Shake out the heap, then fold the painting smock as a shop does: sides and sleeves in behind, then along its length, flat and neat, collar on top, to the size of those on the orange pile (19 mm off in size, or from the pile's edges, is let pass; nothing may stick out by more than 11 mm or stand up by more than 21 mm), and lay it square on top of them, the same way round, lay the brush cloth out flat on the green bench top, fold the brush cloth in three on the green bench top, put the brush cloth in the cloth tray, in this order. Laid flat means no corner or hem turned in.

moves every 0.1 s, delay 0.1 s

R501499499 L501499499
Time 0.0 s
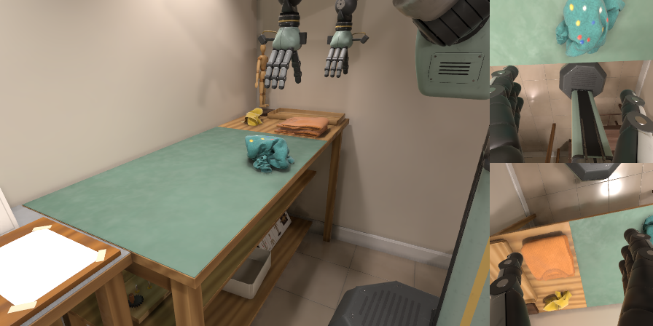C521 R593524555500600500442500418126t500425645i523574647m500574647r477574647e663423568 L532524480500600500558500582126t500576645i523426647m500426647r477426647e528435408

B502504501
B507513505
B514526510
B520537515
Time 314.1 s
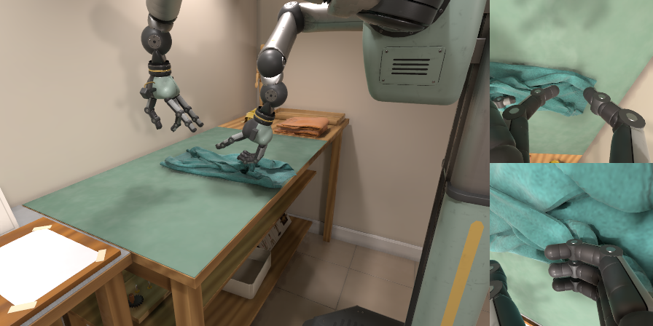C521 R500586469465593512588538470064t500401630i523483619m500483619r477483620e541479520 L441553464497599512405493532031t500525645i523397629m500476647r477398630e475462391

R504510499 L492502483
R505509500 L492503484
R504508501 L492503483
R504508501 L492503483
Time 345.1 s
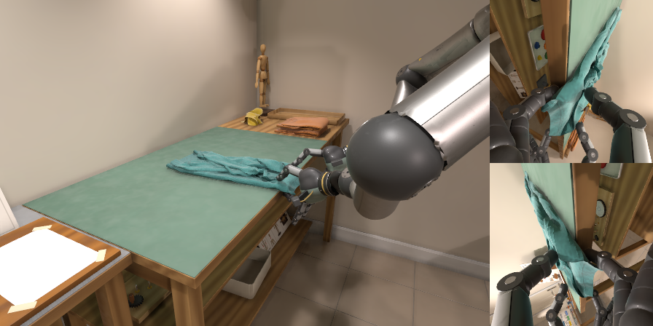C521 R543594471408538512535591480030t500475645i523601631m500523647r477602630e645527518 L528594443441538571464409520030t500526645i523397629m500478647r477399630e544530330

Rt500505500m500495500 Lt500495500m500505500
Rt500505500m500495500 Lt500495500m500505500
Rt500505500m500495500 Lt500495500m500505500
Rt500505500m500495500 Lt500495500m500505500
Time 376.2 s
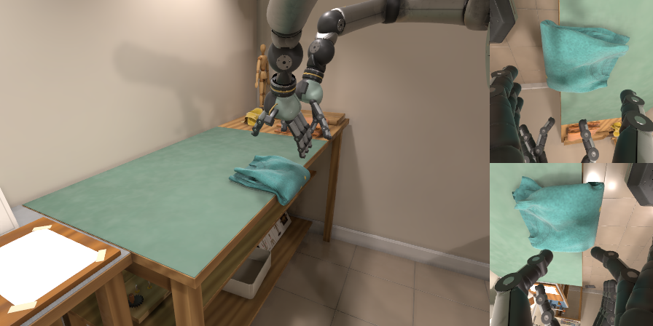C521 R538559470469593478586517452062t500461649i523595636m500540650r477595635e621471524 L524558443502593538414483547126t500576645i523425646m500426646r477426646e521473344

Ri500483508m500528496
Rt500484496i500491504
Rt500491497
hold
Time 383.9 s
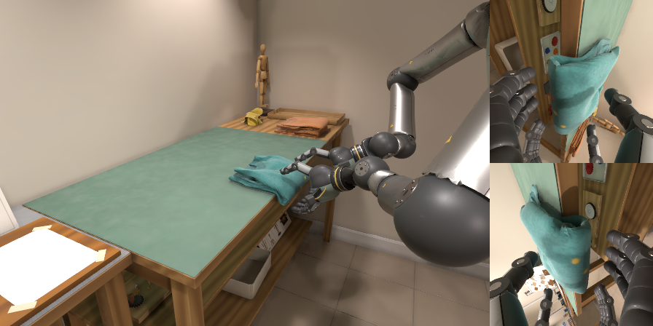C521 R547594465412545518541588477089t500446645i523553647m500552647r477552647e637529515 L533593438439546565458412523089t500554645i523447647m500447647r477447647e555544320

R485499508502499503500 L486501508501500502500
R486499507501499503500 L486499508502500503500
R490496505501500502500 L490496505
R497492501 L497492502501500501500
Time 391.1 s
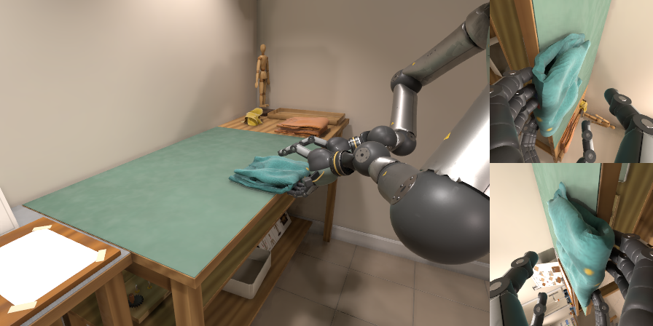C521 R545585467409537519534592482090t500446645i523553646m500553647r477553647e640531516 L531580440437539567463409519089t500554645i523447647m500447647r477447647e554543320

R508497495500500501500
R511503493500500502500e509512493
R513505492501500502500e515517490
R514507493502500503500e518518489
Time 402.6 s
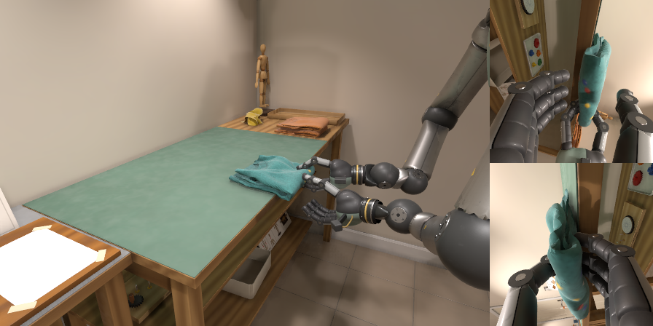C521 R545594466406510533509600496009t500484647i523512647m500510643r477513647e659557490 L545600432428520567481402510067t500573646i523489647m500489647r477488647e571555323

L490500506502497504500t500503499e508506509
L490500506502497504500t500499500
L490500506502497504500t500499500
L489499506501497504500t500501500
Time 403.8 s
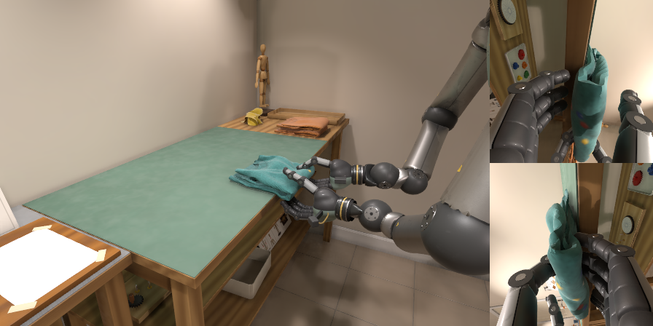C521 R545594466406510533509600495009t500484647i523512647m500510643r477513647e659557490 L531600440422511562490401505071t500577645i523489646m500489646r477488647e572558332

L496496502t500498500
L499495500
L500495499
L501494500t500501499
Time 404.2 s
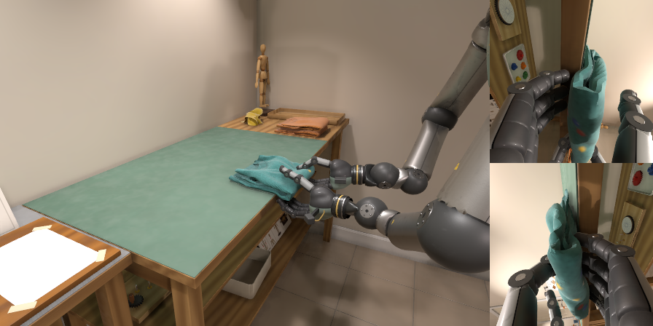C521 R545594466406510533509600496009t500484647i523512647m500510643r477513647e659557490 L529599441422511562490401505070t500576645i523488646m500489646r477488647e571558333

L501494500i500501501
L500494499
L501494499
L501494499t500501500i500501499
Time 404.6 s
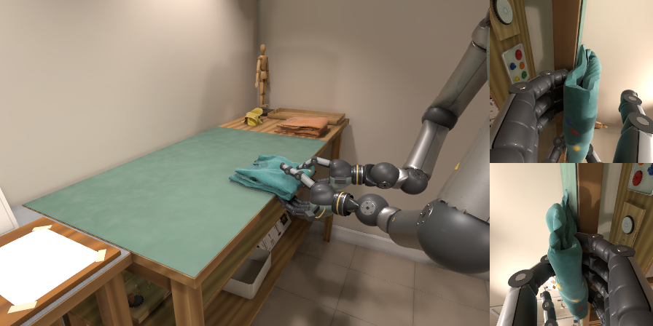C521 R545594466406510533509600496009t500484647i523512647m500510643r477513647e659557490 L530597440422511562490401505071t500577644i523488647m500489646r477488647e570557332

L501495499i500501498
L501496499i500500499
L502496499
L503496499
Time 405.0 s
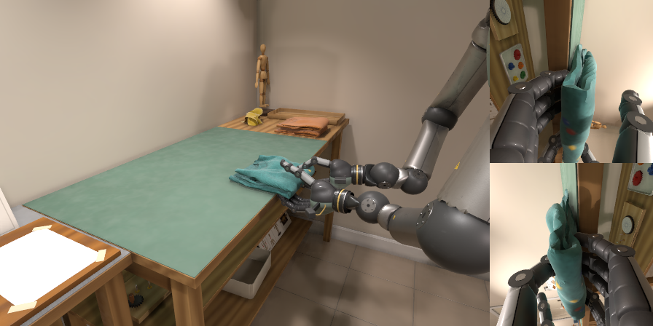C521 R545594466406510533509600496009t500484647i523512647m500510643r477513647e659557490 L530595440422511562490401505072t500578644i523489646m500489646r477488647e570557331

L503496499
L502495499
L502496500
hold
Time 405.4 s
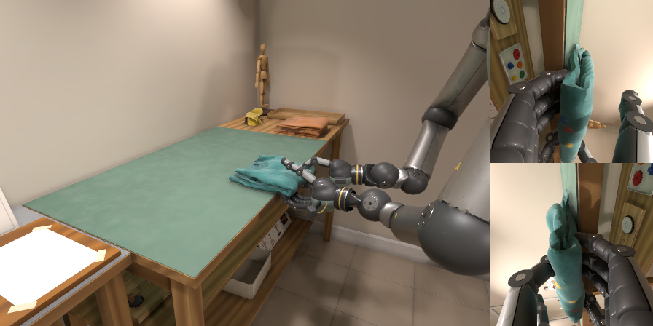C521 R545594466406510533509600495009t500484647i523512647m500510643r477513647e659557490 L530593440422511562490401505072t500578644i523489646m500489646r477488647e570556330

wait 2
Lt500497500m500513494
Lt500486504
Lt500467509m500511494
Lt500464507m500506496
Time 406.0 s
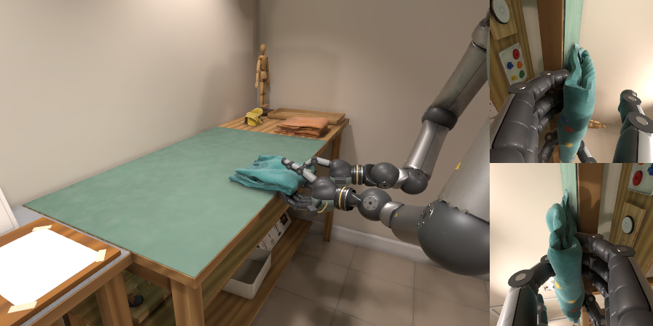C521 R545594466406510533509600495009t500484647i523512647m500510643r477513647e659557490 L531593440422511562490401505060t500574645i523489646m500497643r477488647e570557331

Lt500464503
Lt500464499
Lt500465494
Lt500467491
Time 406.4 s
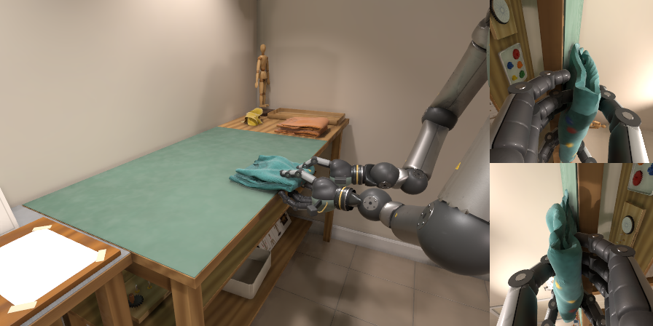C521 R545594466406510533509600495009t500484647i523512647m500510643r477513647e659557490 L531593440422511562490401505016t500535652i523489646m500502640r477488647e570557331

Lt500474490
Lt500477489
Lt500478488
Lt500479489
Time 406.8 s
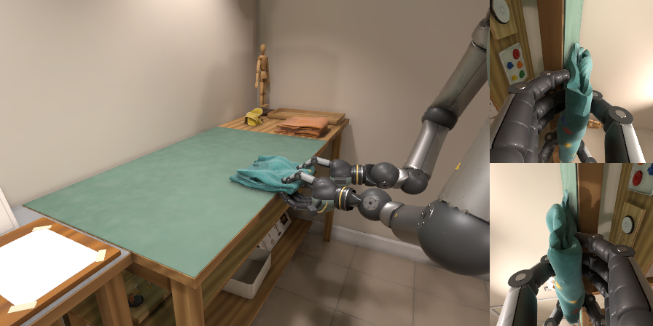C521 R545594466406510533509600495009t500484647i523512647m500510643r477513647e659557490 L531593440422511562490401505004t500517648i523489646m500495641r477488647e570557331

hold
hold
hold
R500495500498499497500 L499495500499501497500
R499490501496498494500 L498490501497502493500
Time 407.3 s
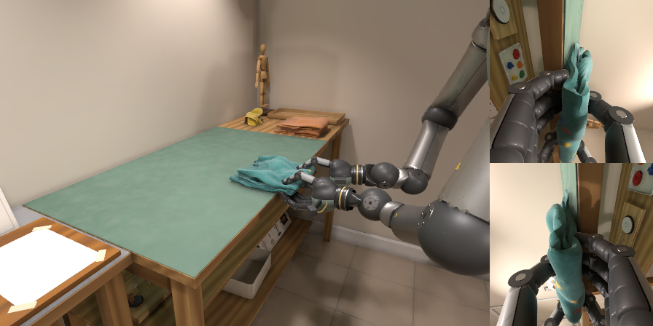C521 R545594466406511532509599495009t500484647i523512647m500510643r477513647e659557490 L531593440423512562489401506005t500515647i523489646m500493642r477488647e570556331

R497488502496498493500 L497487501497502492500
R497489502496498493500 L497487502497503493500
R498489502495497493500 L498488502496503493500
R498487502495497493500 L498488501496502492500
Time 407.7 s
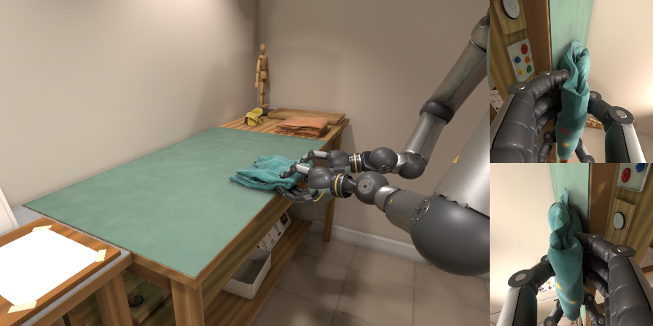C521 R544589467407523528520597489009t500484646i523512647m500511643r477513647e660553497 L529589441427524564478403511005t500515646i523489646m500492642r477487647e565553326

R498487502495498493500 L498488501497502492500
R498488501495498493500 L498489501497503492500
R496488502495498493500 L496488502496502492500
R494487504495498492500 L495487502496502491500
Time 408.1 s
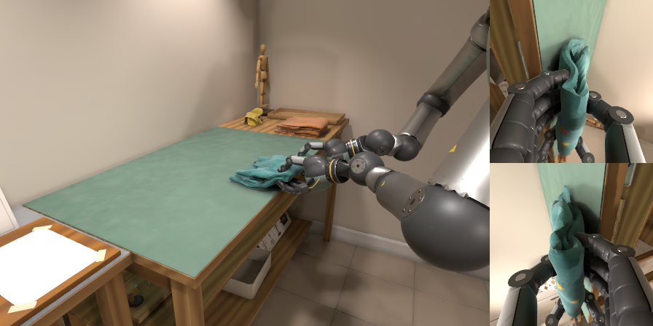C521 R542585468409535523532593482009t500485646i523512647m500511644r477513647e660548504 L528584442433536565467407517005t500514646i523488646m500492643r477487647e559548322

R493485504494498492500 L494485503496502490500
R493485503494498492500 L494485503496502490500
R493486503494498491500 L494484503496502491500
R494485503494498491500 L494484503496502491500
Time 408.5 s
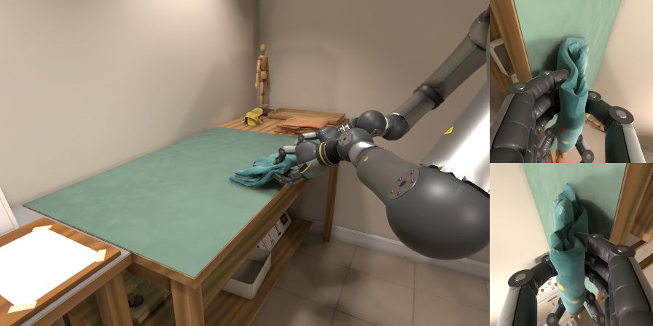C521 R539579469414548517544587475009t500485646i523512647m500512644r477513648e659541511 L525578443441549564454414524005t500514646i523488646m500491643r477487647e553541320

R494485503494498492500i500499500 L494486504496502490500
R494486503494498492500m500486495 L494486504496502490500
R494486503494498491500 L494488503496502491500
R495487503495498491500m500486495 L494489503496502491500
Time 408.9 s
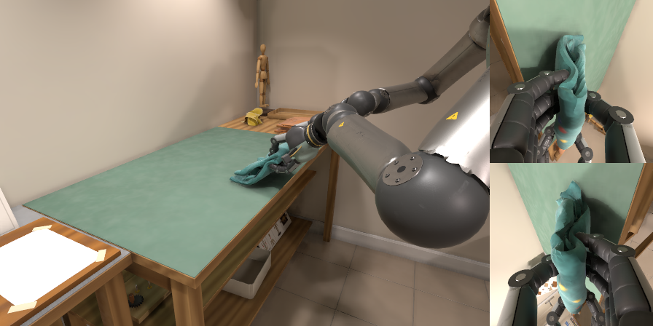C521 R536573471420560510554578469009t500486646i523513647m500513644r477514648e657537515 L522572445450560562444423530005t500514646i523488647m500491643r477487647e549537319

R495485503495498491500 L494486503495501490500
R494483503495499491500 L493483503495501491500
R493482505495500491500 L492482503495501491500
R493482505495500491500 L493482504495500491500
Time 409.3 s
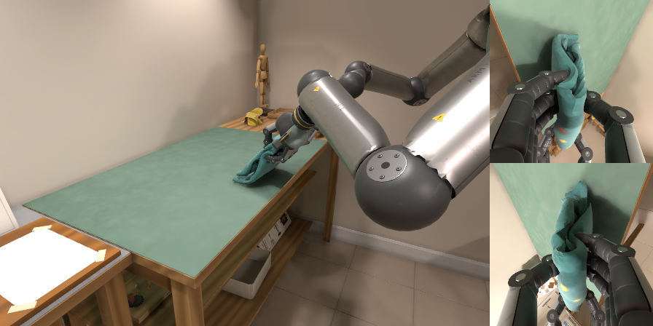C521 R533566473428570505564568464009t500486645i523513647m500513645r477514648e648538512 L518566447459570558435433535005t500513646i523488647m500490644r477487647e546539328

R493482503496500491500e461481501 L493481504495500492500e477479533
R492481502496500491500e463472506 L494481504495501492500e473470527
R492480503496500491500e467466509 L493481504495500491500e475466524
R492480504496500491500e471464509 L493481504495500491500e475461519
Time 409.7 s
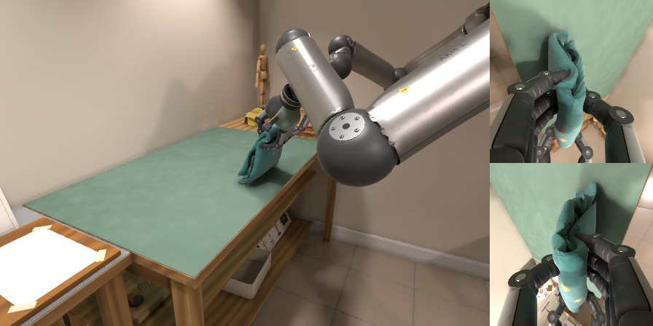C521 R530560475436577500571559460009t500486645i523513647m500513645r477514648e633530513 L515559448467577554428442539006t500513645i523488647m500490644r477487647e537531341

R493480504495500492500e475460511 L492481504495500492500e475455513
R494480504495500492500e480457512 L492481504495500492500e478454511
R495479504497500493500e484458509 L494480503496500494500e484458510
R497479501498500495500e487462506 L497478501497500496500e488462507
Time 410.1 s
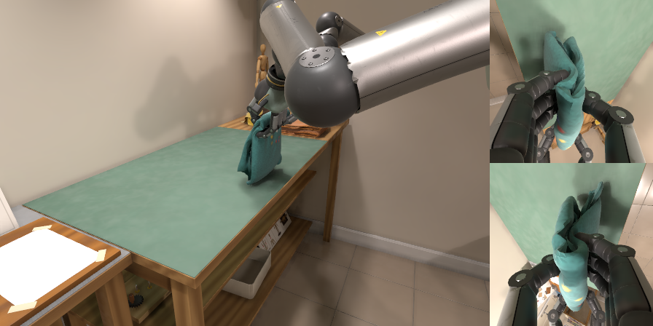C521 R527552477446584495577546457010t500487645i523513647m500514645r477514648e622513518 L512551450477585548422455542006t500513645i523488647m500490644r477487647e527512347

R499479499499500496500m500485494e489466505 L500478500497500496500e490465506
R499478500499500496500e490467503 L500478501497500497500e492466507
R499478501498500496500e491467502 L499477501497500497500e494467508
R499479500498500496500e492469500 L500478501497500497500e496469507
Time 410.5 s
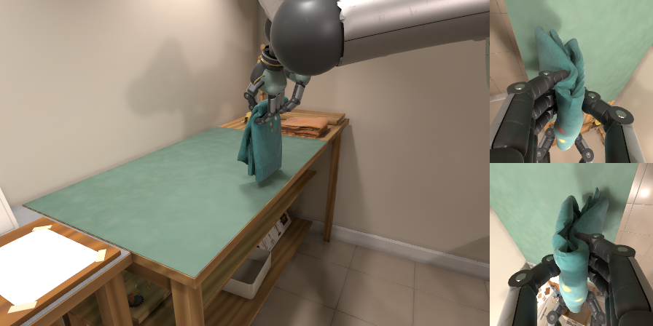C521 R525541477453588492581539455010t500487645i523513647m500514645r477514648e617497520 L510541451482588543419462544006t500513645i523488647m500489644r477487647e522496350

R499478500499501496500e492470498 L500479501498499496500e497470508
R498478500499501496500m500485494e492469497 L499478502498499497500e498470509
R499479500499500496500e493472496 L499479501497500497500e499472509
R500478501499500496500e494473496 L500479501497500497500e501473509
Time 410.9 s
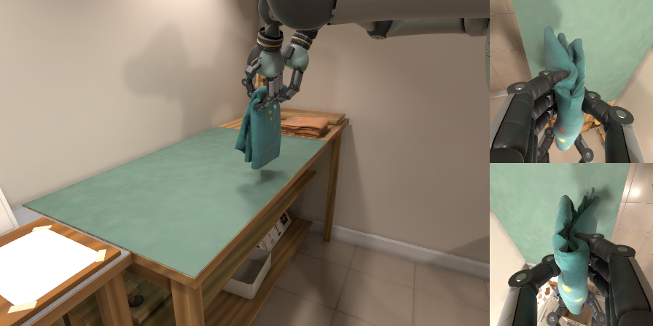C521 R524533478459591491582533454010t500487645i523513647m500514645r477514648e614483520 L510532452486591540417468545006t500513645i523488647m500489644r477487647e521483352

R500485501 L500485501
L501494500499500499500
R501499499
hold
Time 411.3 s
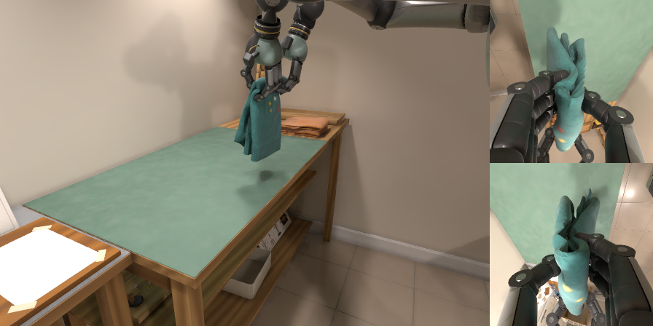C521 R524528478461592490583530454010t500487645i523513647m500515645r477514648e613476519 L509527452489592537416471546006t500512645i523488647m500489644r477487647e521475355

hold
hold
L502499499
R502499499
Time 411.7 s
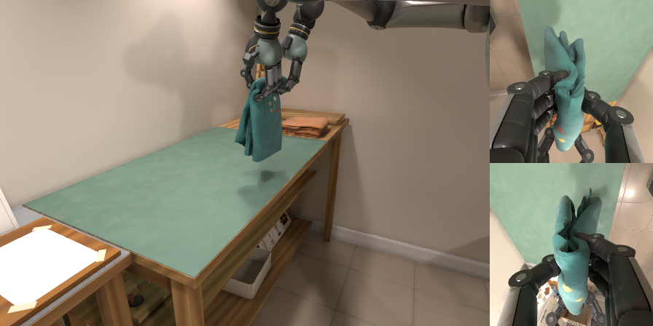C521 R524528478461592490583530454010t500487645i523513647m500515645r477514648e613476519 L509527452489592537416471546006t500512645i523488647m500489644r477487647e521475355

hold
hold
hold
hold
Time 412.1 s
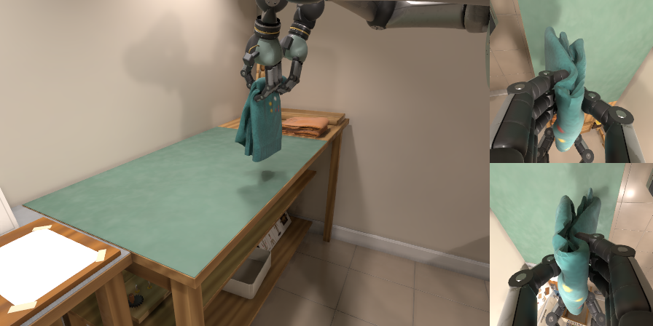C521 R524528478461592490583530454010t500487645i523513647m500515645r477514648e613476519 L509527452489592537416471546006t500512645i523488647m500489644r477487647e521475355

hold
hold
hold
hold
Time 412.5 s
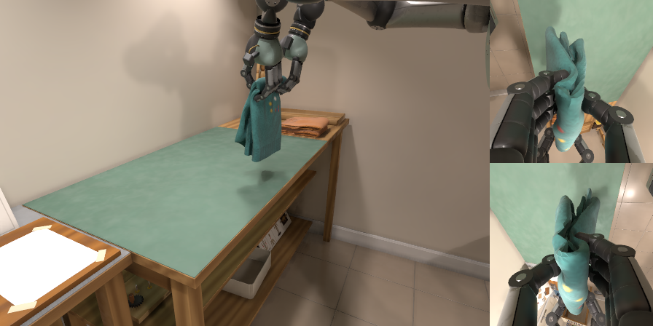C521 R524528478461592490583530454010t500487645i523513647m500515645r477514648e613476519 L510527452489592537416471546006t500512645i523488647m500489644r477487647e521475355

hold
hold
hold
hold
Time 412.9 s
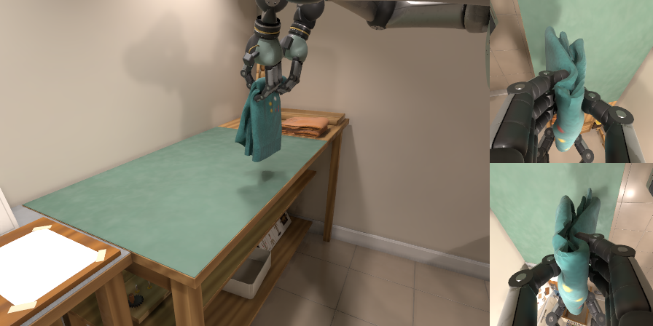C521 R524528478461592490583530454010t500487645i523513647m500515645r477514648e613476519 L509527452489592537416471546006t500512645i523488647m500489644r477487647e521475355

hold
B500498499
B501491496
B503479492
R503499503499500500500 B505467488
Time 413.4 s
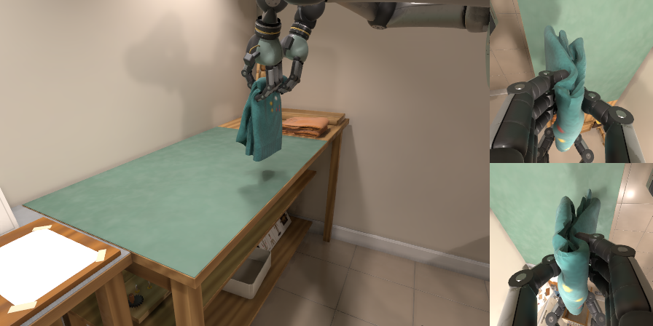C521 R525528480461592491583531453010t500487645i523513647m500515645r477514648e614476521 L511527454490592538416471547006t500512645i523488647m500489644r477487647e522475357

B507458484
L504499505 B508450479
B508443477
B508439476
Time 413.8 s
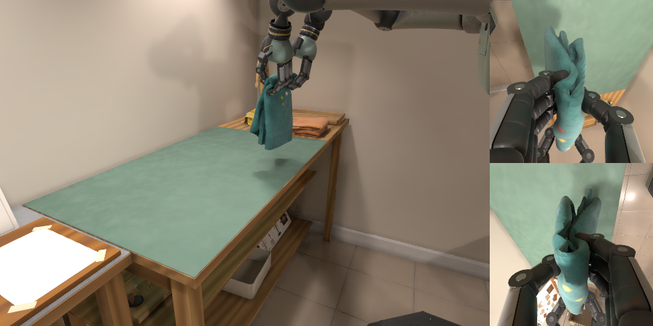C521 R538528507461592492580530448010t500487645i523513647m500515645r477514648e628476539 L522527482492592538419471551006t500512645i523488647m500489644r477487647e527475381

B509437475
B509436474
B508440476
B508443477
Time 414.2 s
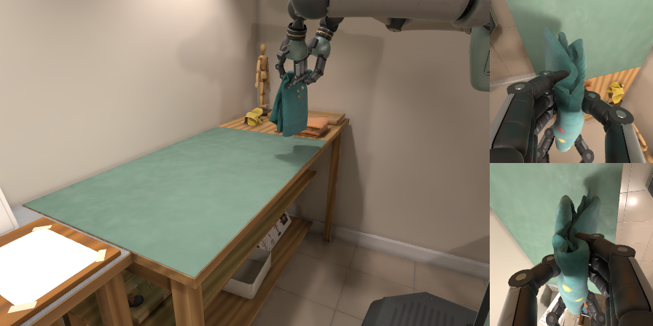C521 R556528537460592495577530443010t500487645i523513647m500514645r477514648e649476566 L538527513494592538423471556006t500512645i523488647m500489644r477487647e537475415

B507450480
B506458483
B505467486
B503478491
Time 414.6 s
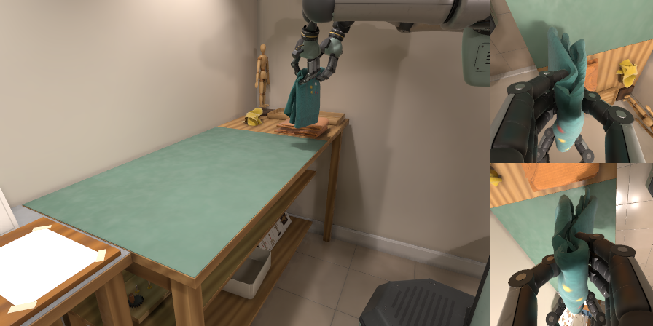C521 R576528567460592497573530438010t500487645i523513647m500514645r477514648e669476587 L556527544496592538427471562006t500512645i523488647m500489645r477487647e547475444

B502489496
hold
hold
hold
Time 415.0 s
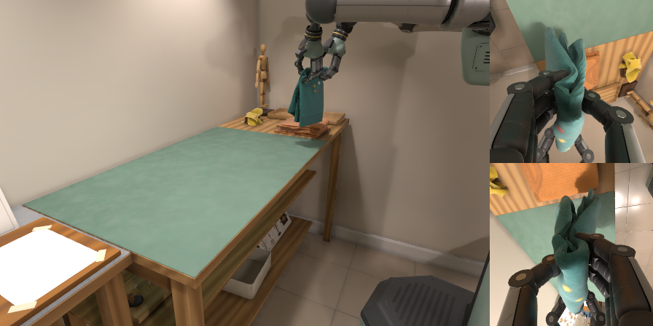C521 R579528571460592498572530437010t500487645i523513647m500514645r477514648e674476593 L559527549497592539427471562006t500512645i523488647m500489645r477487647e550475451

hold
hold
hold
hold
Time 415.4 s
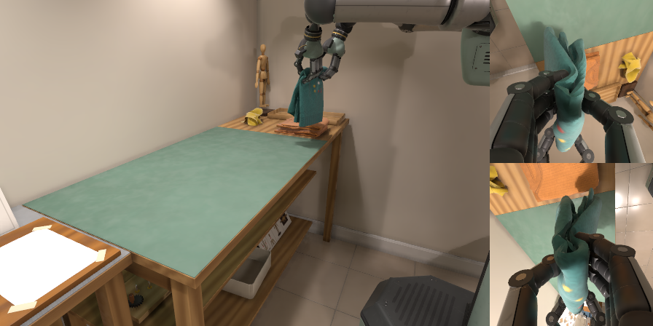C521 R579528571460592498572530437010t500487645i523513647m500514645r477514648e674476593 L559527549497592539427471562006t500512645i523488647m500489645r477487647e550475451

hold
hold
R501499499
hold
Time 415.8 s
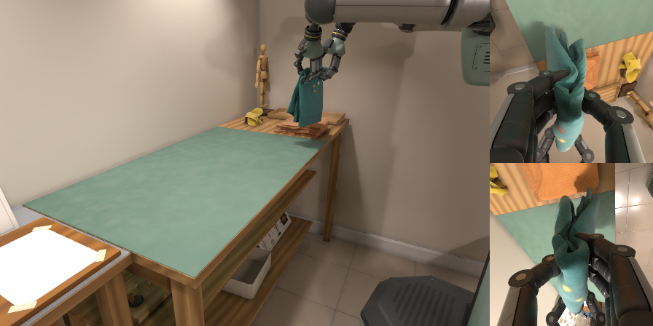C521 R578528571460592498572530437010t500487645i523513647m500514645r477514648e674476593 L559527549497592539427471562006t500512645i523488647m500489645r477487647e550475451

hold
hold
hold
hold
hold
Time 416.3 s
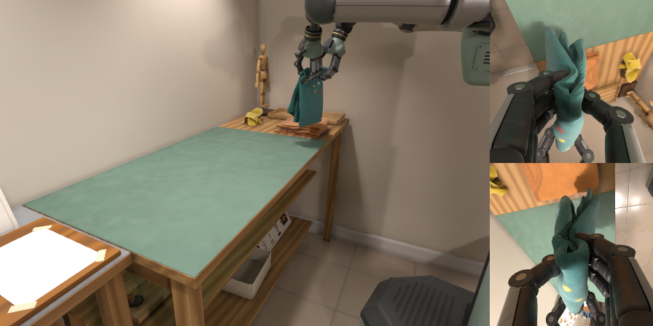C521 R578528571460592498572530437010t500487645i523513647m500514645r477514648e674476593 L559527549497592539427471562006t500512645i523488647m500489645r477487647e550475451

R500499509501499502500e505496502 L501499508501499502500e502495506
R499498520503498503500e511491504 L501499517503498503500e504489511
R500497525503498504500e513489505 L502499521503498504500e506487513
R500497525503498504500e513490504 L502499521503498504500e506486514
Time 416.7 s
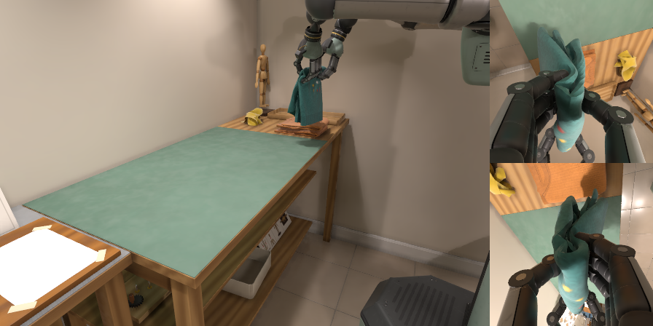C521 R578528577458591500572534440010t500487645i523513647m500514645r477514648e677474594 L559527554494591541427468560006t500512645i523488647m500489645r477487647e551473453

R499497524503498504500e512490504 L502498520503498504500e507486514
R499498522503498504500e511491503 L501497520504498504500e508488514
R500499522503498504500 L501497520504498504500
R500498522503498504500 L502498520503498504500
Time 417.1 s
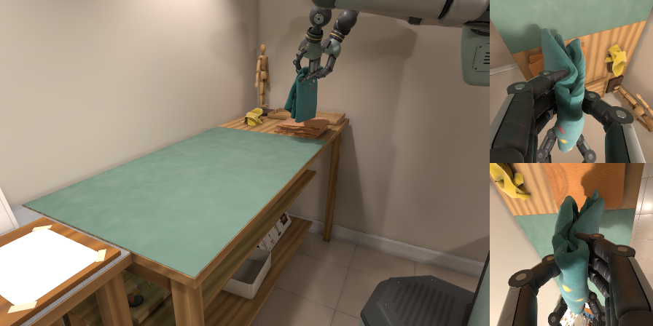C521 R577527588452588502572540444010t500487645i523513647m500514645r477514648e683469596 L559527564487588545427461556006t500512645i523488647m500489644r477487647e554466459

R499499522503498504500 L501498520503497504500
R499499523503498504500 L500498520504497504500
R499498523503498505500 L500499520504498504500
R499497522503498504500 L501499519503498504500
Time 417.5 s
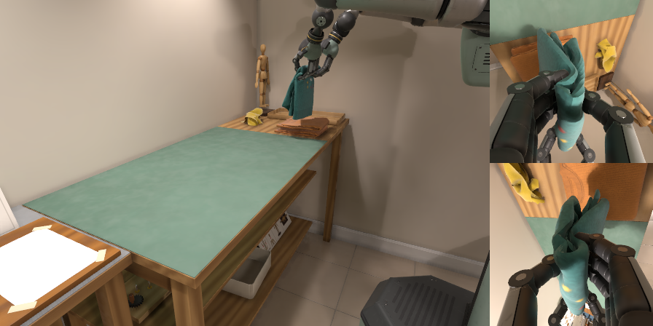C521 R576527599447585504571547448010t500487645i523513647m500514645r477514648e687470597 L559527573480585548428454552006t500512645i523488647m500489644r477487647e557466466

R500497523503498504500 L501498519503498504500
R499498521503498504500 L500498519503498504500
R495500518503498504500 L496500516503498504500
R490501516503498504500 L492501514503498504500
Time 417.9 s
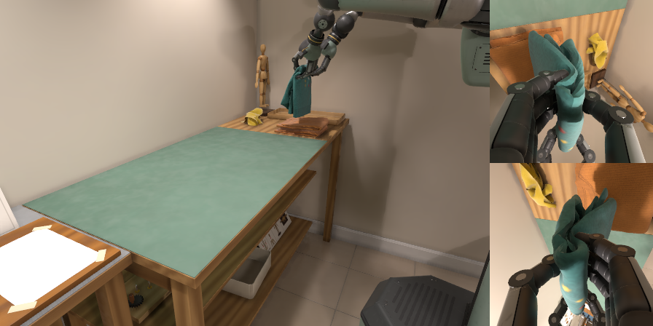C521 R575527609442582506570553453009t500487645i523513647m500514645r477514648e690471598 L559526583474582551429448548006t500512645i523488647m500489644r477487647e562466473

R487501513503499504500 L490501512503498504500
R487501512502499504500 L490500512503498504500
R488500512502498504500 L489501512502498504500
R489500513502498504500 L490501513502499503500
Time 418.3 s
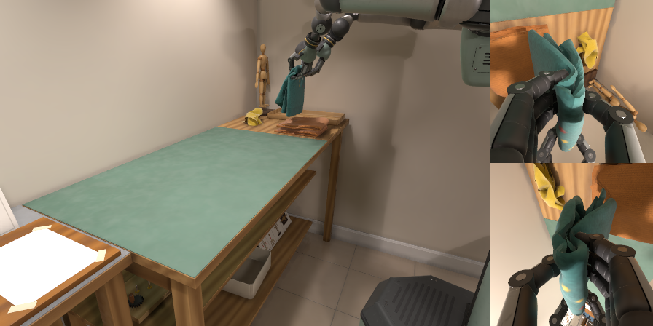C521 R570528616438578507569558456009t500487645i523513647m500514645r477514648e688473598 L554527589468579553431442544006t500512645i523488647m500489644r477487647e565467477

R490500514503499504500 L490501513503499503500
R489501514503499504500 L490501513503498504500
R489502513502499503500 L489501512503498504500
R489502513502499503500 L490501512502499504500
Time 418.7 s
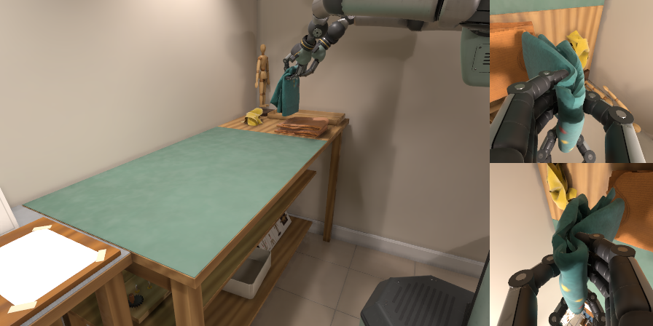C521 R564529623434575508566563460009t500487645i523513647m500514645r477514648e685475597 L549528596463575554433438540006t500513645i523488647m500489644r477487647e568468482

R488501514503498504500 L490502512502498504500
R489500513503498504500 L491502512503498503500
R489500513502499504500 L490501512503498503500
R488500511502499504500 L490500511503499504500
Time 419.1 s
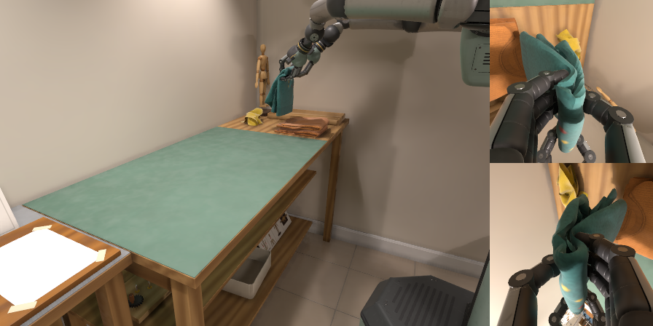C521 R560530629431572508565567463009t500487645i523513647m500514645r477514648e680476595 L545530602459572556435434537005t500513645i523488647m500489644r477487647e572470487

R493500506 L494500506
R498499500
R501498498
hold
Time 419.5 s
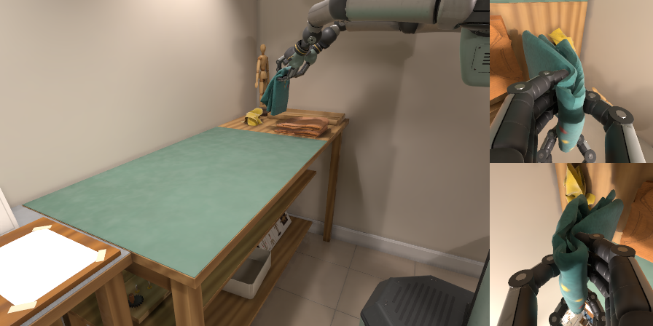C521 R556530633428569508563569465009t500487645i523513647m500514645r477514648e677477594 L542530605456569557437431535005t500513645i523488647m500489644r477487647e575472489

hold
L500499498500499500500
hold
hold
